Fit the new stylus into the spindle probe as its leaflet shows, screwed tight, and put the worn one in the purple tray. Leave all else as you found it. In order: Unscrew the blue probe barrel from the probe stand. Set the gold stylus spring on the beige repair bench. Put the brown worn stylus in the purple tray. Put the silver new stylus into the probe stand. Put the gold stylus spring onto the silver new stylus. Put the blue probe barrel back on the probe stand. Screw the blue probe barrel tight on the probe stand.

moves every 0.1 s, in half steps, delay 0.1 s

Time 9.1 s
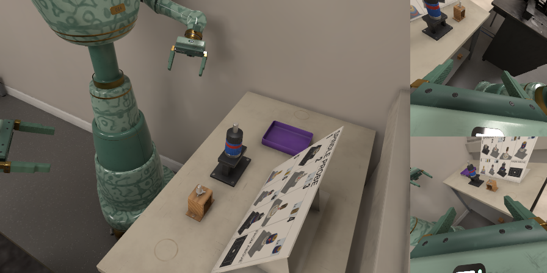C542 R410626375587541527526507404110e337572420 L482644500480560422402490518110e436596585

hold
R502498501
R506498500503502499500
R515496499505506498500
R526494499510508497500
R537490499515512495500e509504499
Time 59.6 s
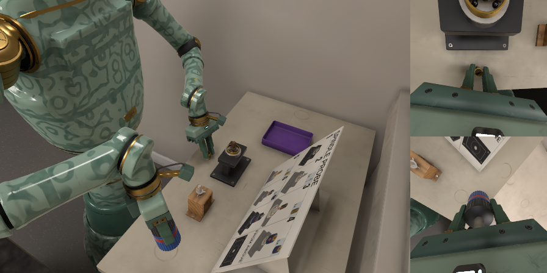C542 R480648334522597488537480409051e408588302 L507688433525594477432500426018e485627517

hold
hold
hold
L496488504
L492472508
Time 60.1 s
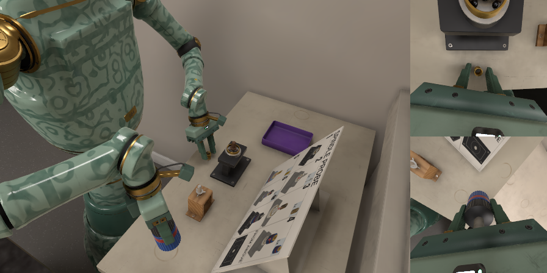C542 R480648334522597488537480409051e408588302 L507688433525594477432500426034e485627517

L490464510
L490464510
L492472508
hold
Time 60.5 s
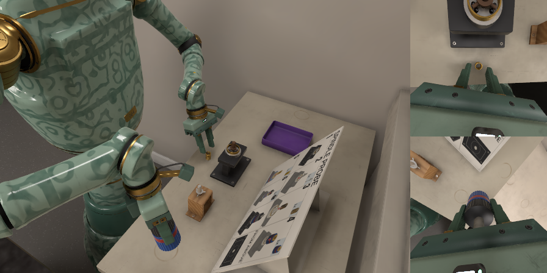C542 R480648334522597488537480409051e408588302 L505681435525594477433500426034e486625519

hold
hold
L504474498
L508448494
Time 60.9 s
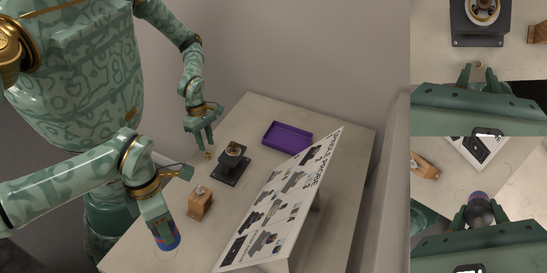C542 R480648334522597488537480409051e408588302 L505680435525594477433500426034e486625520

L514428492
L520416490
L530416484
L542424474500498500497
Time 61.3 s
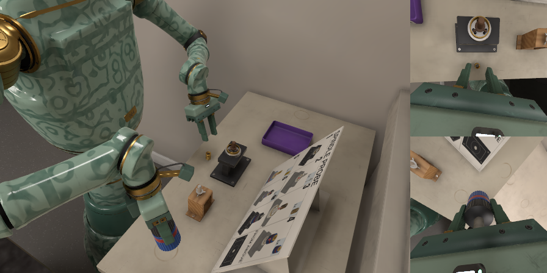C542 R480648334522597488537480409051e408588302 L508665433525594477433500426034e492621518

L556456464500496500500e532486456
L566490460500494500500e520498452
L556514466e508504460
L540530476500498500495
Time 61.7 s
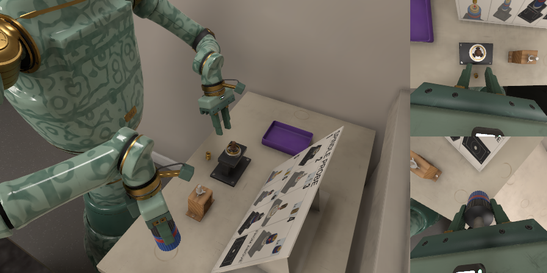C542 R480648334522597488537480409051e408588302 L520655426526594478435500424031e500617509

L524538484
L514538490
L506524496
hold
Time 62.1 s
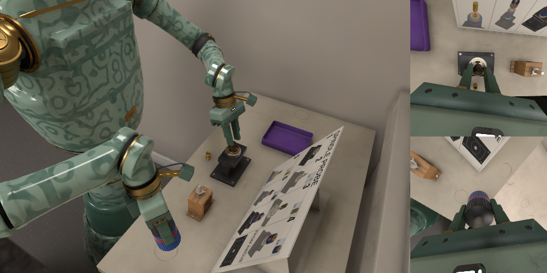C542 R480648334522597488537480409051e408588302 L526663422525594479435500424026e499620504

L498500500
L498500500500500500482
hold
hold
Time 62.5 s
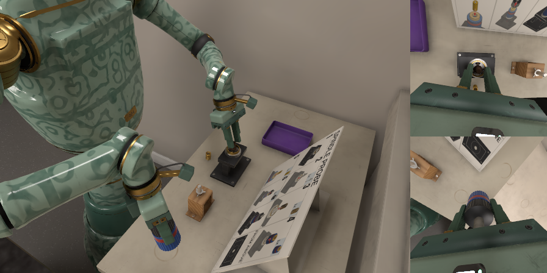C542 R480648334522597488537480409051e408588302 L526663421526594478435500424014e498620504

hold
hold
L500498502500500500496
L500498502500500500504
hold
L500500500
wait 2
L500482500
L500466500
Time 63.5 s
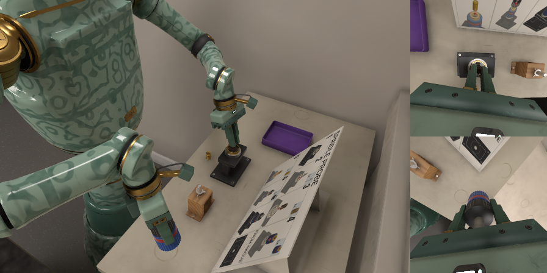C542 R480648334522597488537480409051e408588302 L526663421525594479435500424011e499619504

L498460500
L498460502
L500460502
L500460500
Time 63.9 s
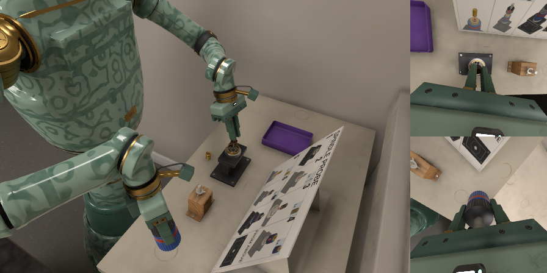C542 R480648334522597488537480409051e408588302 L526655421526594478435500424011e501616504

L500458500
L500460500
L500462500e510488494
L500466500
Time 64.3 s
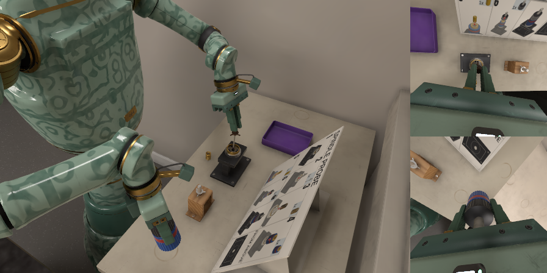C542 R480648334522597488537480409051e408588302 L526646421526594478436500424011e505612503

L500480500
hold
hold
L498500502
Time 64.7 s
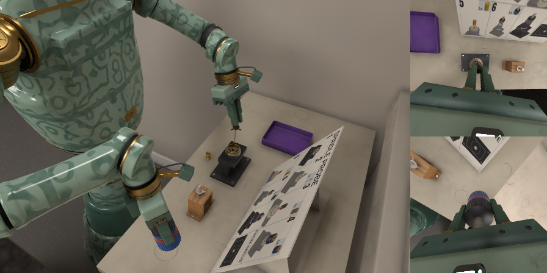C542 R480648334522597488537480409051e408588302 L527641421525594478436500424011e506610502

L502500504500498498500
L522498512498494494500
L546498524494492492500
L568500536492488488500
